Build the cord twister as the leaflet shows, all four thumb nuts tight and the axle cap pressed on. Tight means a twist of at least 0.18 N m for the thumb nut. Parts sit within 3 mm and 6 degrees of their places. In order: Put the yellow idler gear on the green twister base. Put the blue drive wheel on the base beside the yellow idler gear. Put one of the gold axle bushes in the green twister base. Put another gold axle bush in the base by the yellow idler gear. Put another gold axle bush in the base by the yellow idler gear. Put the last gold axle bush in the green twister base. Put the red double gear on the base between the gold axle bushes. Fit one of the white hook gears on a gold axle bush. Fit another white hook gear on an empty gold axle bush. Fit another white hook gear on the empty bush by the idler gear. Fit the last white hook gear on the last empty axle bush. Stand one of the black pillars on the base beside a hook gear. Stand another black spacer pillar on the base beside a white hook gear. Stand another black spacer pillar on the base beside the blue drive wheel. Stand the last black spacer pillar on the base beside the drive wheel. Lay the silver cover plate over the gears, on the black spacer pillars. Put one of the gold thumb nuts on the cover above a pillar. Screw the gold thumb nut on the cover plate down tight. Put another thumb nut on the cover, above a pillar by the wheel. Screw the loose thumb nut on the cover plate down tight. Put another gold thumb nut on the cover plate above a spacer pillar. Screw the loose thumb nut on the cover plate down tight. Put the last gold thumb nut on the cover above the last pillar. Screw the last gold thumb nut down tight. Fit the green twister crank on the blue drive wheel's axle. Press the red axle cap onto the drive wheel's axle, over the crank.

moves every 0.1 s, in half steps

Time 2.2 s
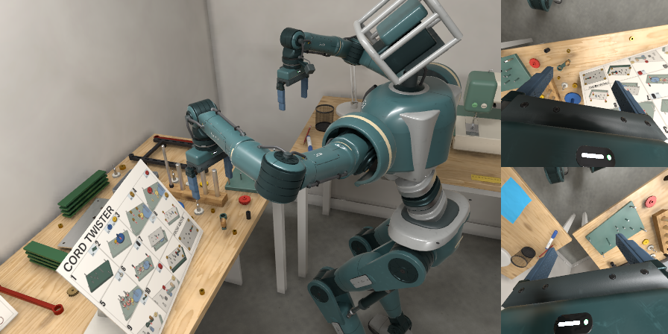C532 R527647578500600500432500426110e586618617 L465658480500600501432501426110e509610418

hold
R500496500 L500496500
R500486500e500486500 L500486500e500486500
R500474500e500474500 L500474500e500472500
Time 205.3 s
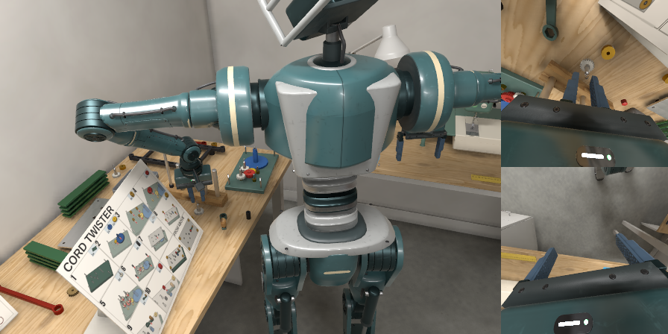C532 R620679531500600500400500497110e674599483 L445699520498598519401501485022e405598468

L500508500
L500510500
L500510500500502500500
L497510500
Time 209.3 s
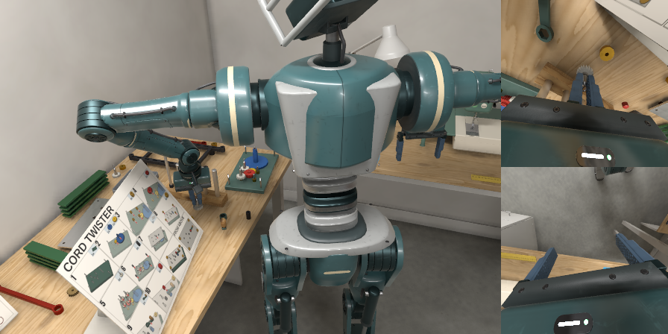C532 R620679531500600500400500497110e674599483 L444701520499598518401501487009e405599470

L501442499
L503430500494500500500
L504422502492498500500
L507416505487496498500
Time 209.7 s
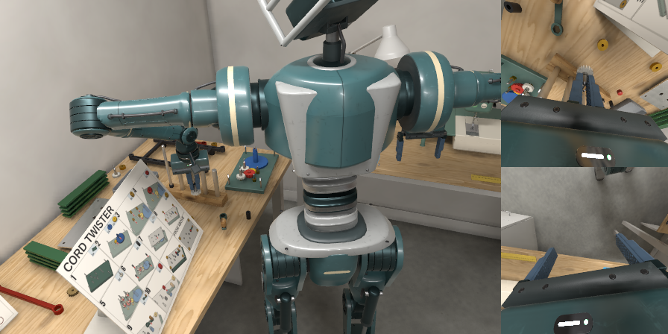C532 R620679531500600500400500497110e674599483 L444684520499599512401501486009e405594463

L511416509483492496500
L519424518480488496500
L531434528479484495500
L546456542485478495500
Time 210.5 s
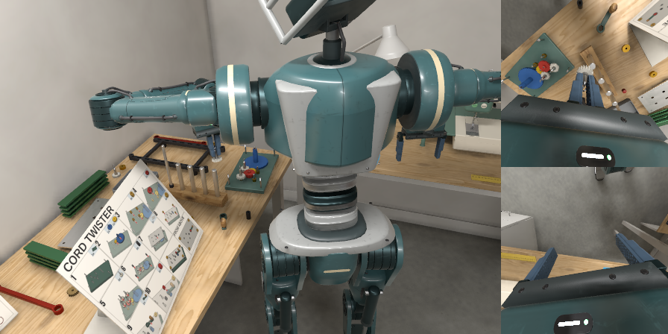C532 R620679531500600500400500497110e674598483 L464667538502600497409501458009e407601487

L561516558506482503500
L558522558508488503500
L557528556511490506500e536524578
L556530555512490508500
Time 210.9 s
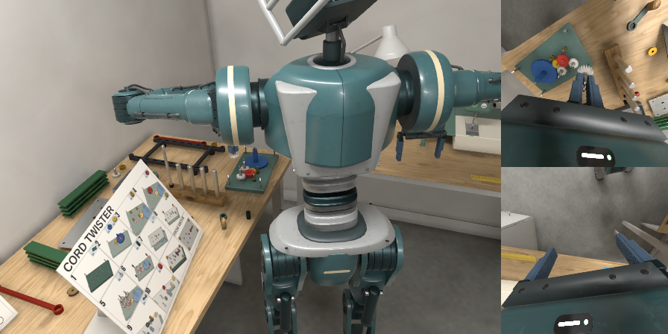C532 R620679531500600500400500497110e674599483 L476673550498600504414500449009e414607505

L553530555514492506500
L552528550513494505500
L548526543510494505500
L539528537508494506500
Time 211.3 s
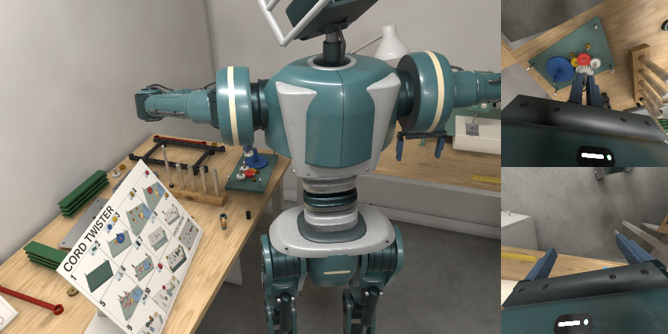C532 R620679531500600500400500497110e674599483 L488679561493599511417501445009e424613519

L533530533507496505500
L524534524506496503500
L518536516504498502500
L511534512
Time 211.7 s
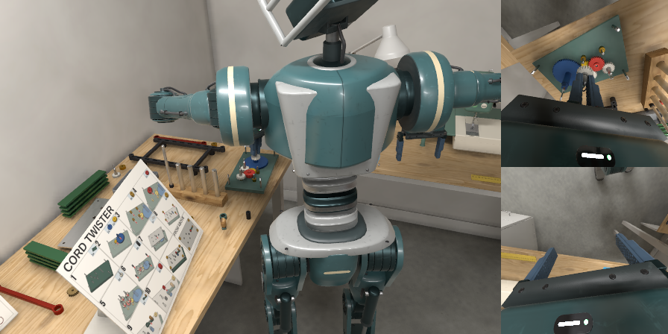C532 R620679531500600500400500497110e674599483 L493686566491598515418501443009e431618524

L507530507503500500500
L503526503
L500520500
L499514499
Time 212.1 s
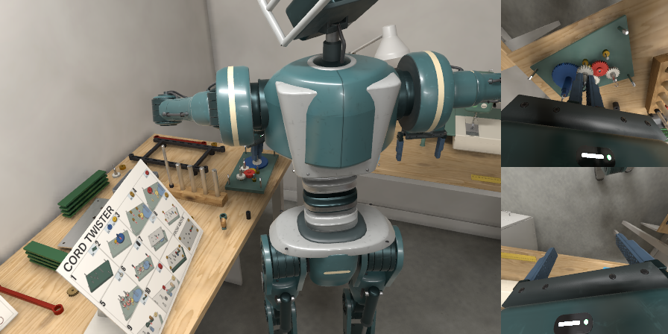C532 R620679531500600500400500497110e674599483 L493692566491598516418501443009e433621525

L500510500
Le503494503
hold
hold
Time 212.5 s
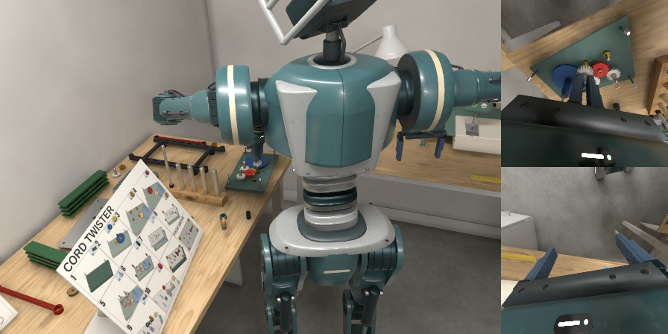C532 R620679531500600500400500497110e674599483 L493693566491598516418501443009e433620525

hold
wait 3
L500502500500498500500
L500506500
L500510500500498500500
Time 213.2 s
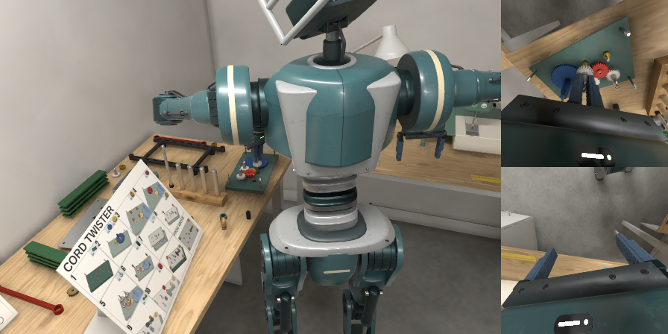C532 R620679531500600500400500497110e674599483 L493693566491598516419501442009e433620525

L497510500
L499506501
L500504500
L500506500
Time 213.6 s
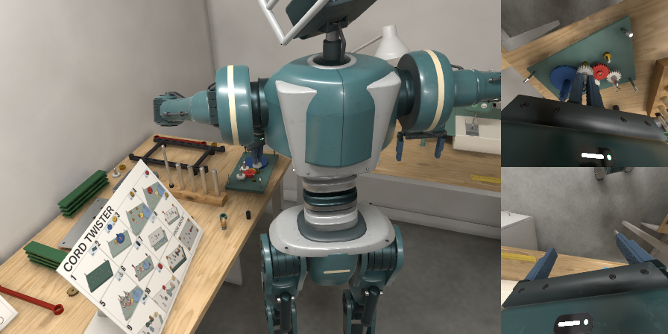C532 R620679531500600500400500497110e674599483 L493695566490598516419501442009e434621525

L500508500
L501510501
L500510500
L500510500
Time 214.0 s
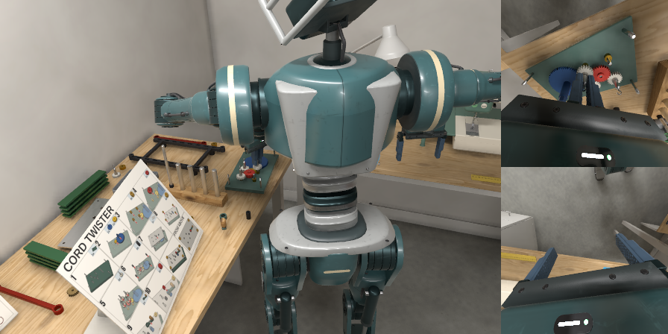C532 R620679531500600500400500497110e674599483 L493697566490598515419501442009e434622525

L500508500
L500508500
L500508500
L500508500
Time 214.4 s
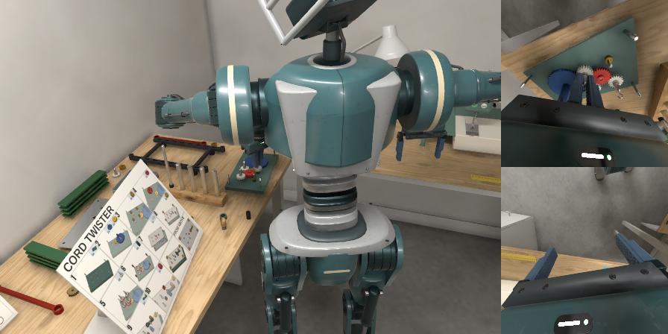C532 R620679531500600500400500497110e674599483 L493699566490598515419501441009e434623525

L500508500
L500508500
L500508500
L500508500
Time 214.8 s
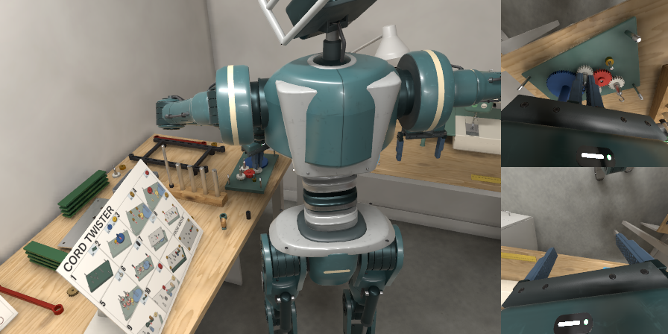C532 R620679531500600500400500497110e674599483 L493700566490598516419501442009e435624525

hold
L500500500
hold
hold
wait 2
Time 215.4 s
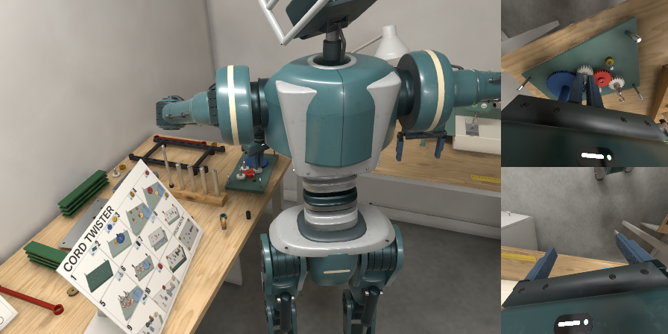C532 R620679531500600500400500497110e674599483 L493700566490598516419501442009e435624525

hold
L500500500500500500513
hold
hold
hold
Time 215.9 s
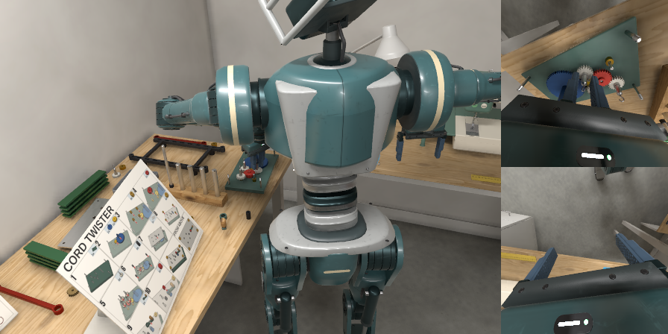C532 R620679531500600500400500497110e674599483 L493700566490598515419501442022e435624524

hold
hold
L500496500
L500490500
L500478500
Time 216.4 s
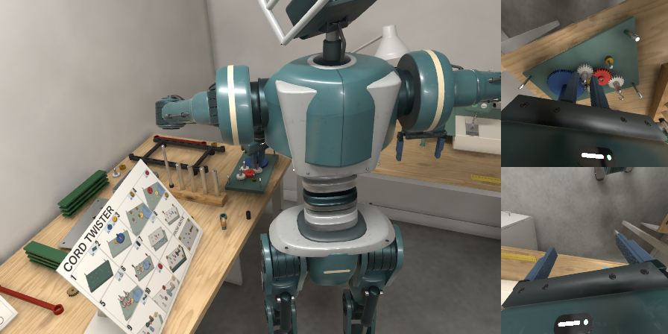C532 R620679531500600500400500497110e674599483 L493699566490598515419501442022e435624525

L499468499
L499456499
L500450500499500501500
L500446500
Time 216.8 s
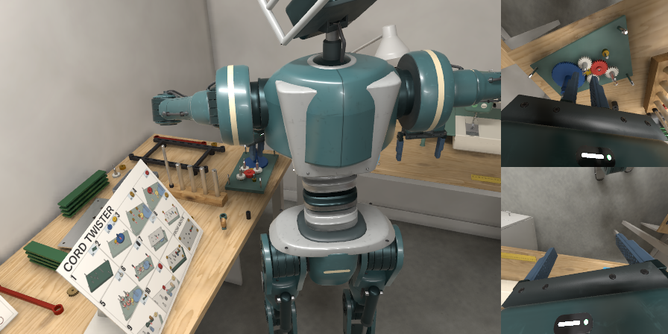C532 R620679531500600500400500497110e674599483 L493689566490598515419501442022e433620525

L500448500
L500462500
L500478500
L500492500
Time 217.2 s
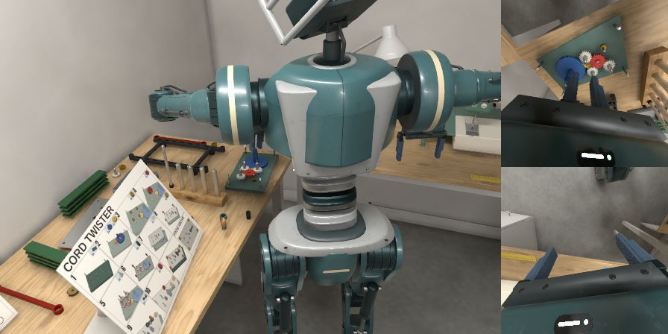C532 R620679531500600500400500497110e674599483 L493682566490598515419501442022e432617525

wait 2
L500500500
B501500500
B509496500
B523490501
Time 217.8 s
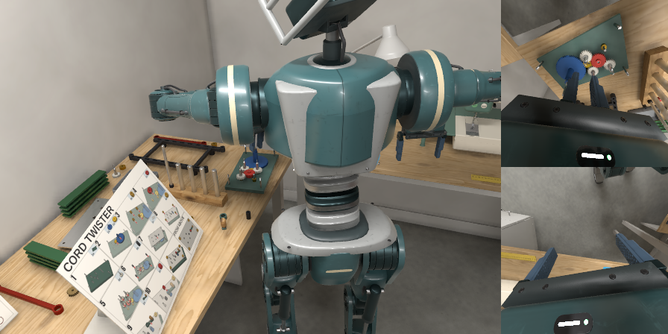C532 R620678531500600500400500497110e674599484 L493681567490598515419501442022e432617526

B536485501
B542483501
B540484501
B530488501
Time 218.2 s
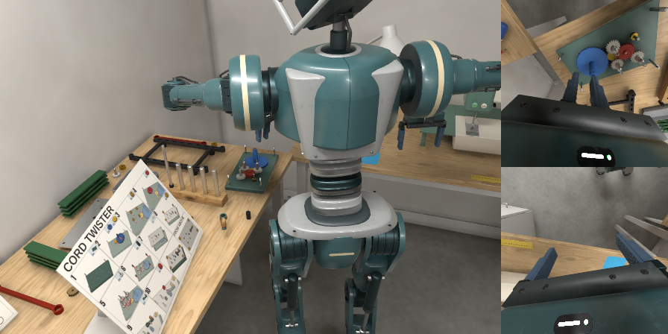C532 R627679550500600500400500497110e680599502 L499682585490598515419500441022e438617543

B514494500
hold
hold
hold
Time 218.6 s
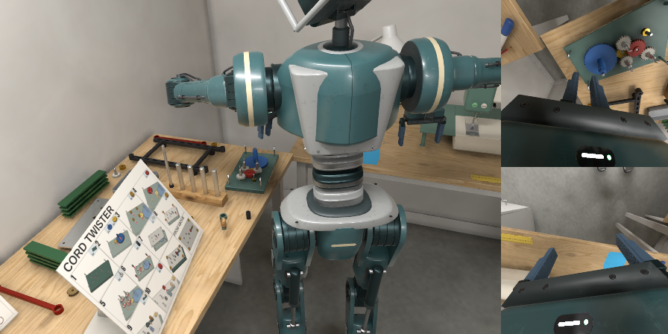C532 R628679553500600500400500497110e682599505 L501681588490598515419501441022e440617547

hold
hold
hold
L492500500
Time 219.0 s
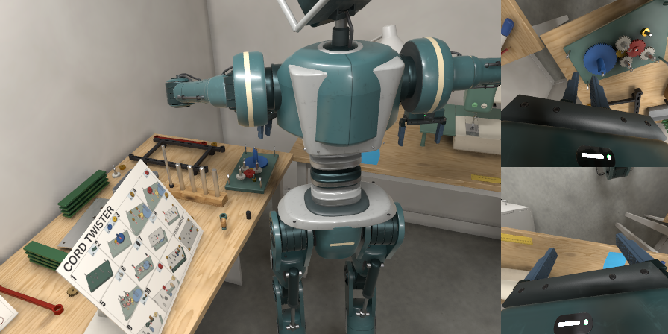C532 R628679553500600500400500497110e682599505 L501682588490598515419501441022e440617547

L483500502500498500500
L474498502501496501500
L463498501501496501500
L448500502501494501500
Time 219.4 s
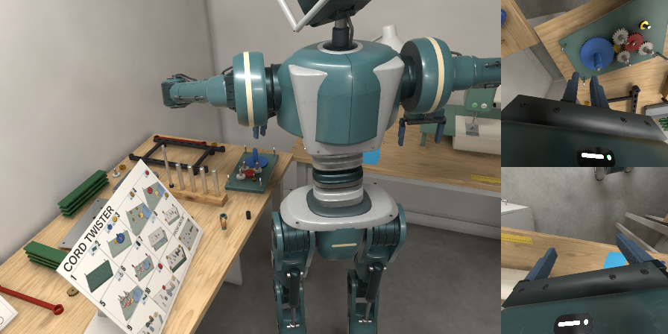C532 R628679553500600500400500497110e682599505 L495681588489598515420500439022e436616544

L436500504504494502500
L425498504504492502500
L415498502503490503500
L414498503503490503500
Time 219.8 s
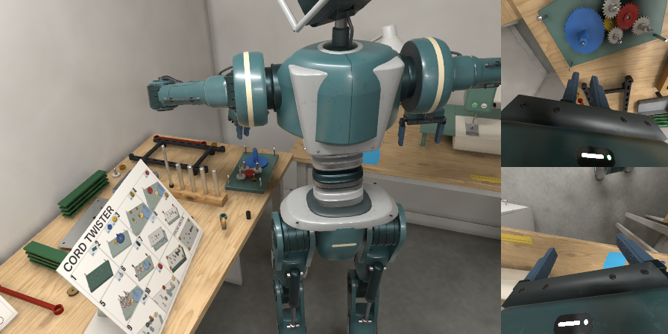C532 R628679553500600500400500497110e682599505 L479681589486598517424501435022e428613534

L413498506504490504500e468478459
L413500506504490504500e472478461
L414500503503490503500
L414498501503490503500
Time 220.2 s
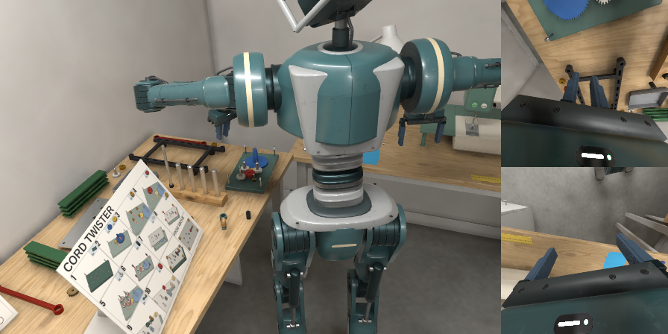C532 R628679553500600500400500497110e682599505 L462681590483597518429501430022e422609525

L414498501504490504500
L414500503504490504500
L414500503503490503500
L415496502503492503500
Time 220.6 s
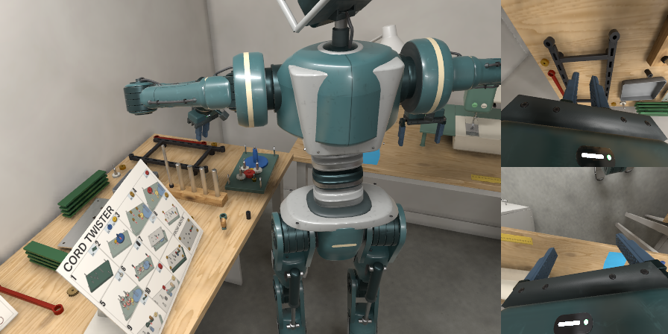C532 R628679553500600500400500497110e682599505 L440681591479596519435501424022e418607517

L415494502504492504500
L412494502503490506500
L412496502501490504500
L411498501503490503500
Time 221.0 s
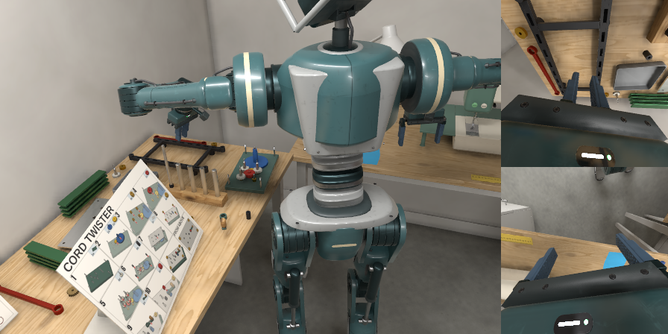C532 R628679553500600500400500497110e682599505 L421680591475595519440500420022e416605512

L414500498504490504500e495488486
L415500496504492507500
L414500495504492507500
L411502489505494506500
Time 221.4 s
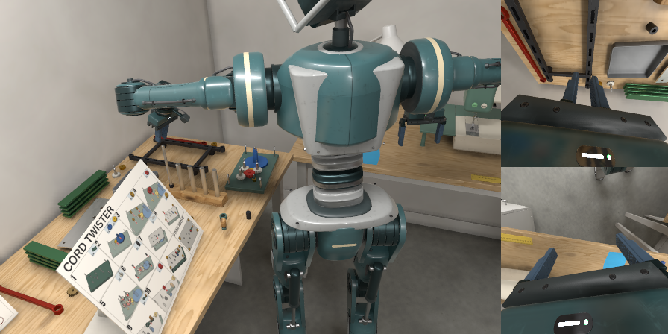C532 R628679553500600500400500497110e682599505 L402680591470593520446500416022e415603509

L410504485505494506500
L413504482504494507500
L413504482505496509500
L413506482505496509500
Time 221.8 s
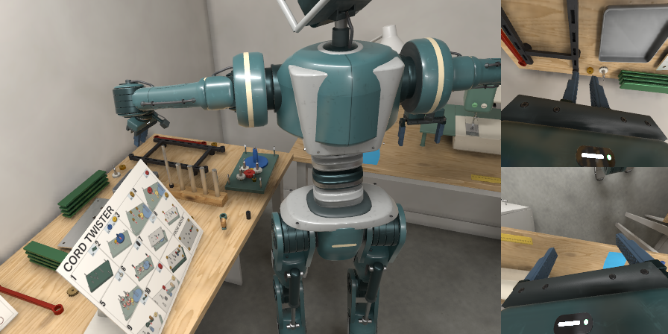C532 R628679553500600500400500497110e682599505 L382681587464591522449501414022e415603506

L414508484505496509500
L420512484504496507500
L426518484504496507500
L440528485503496506500
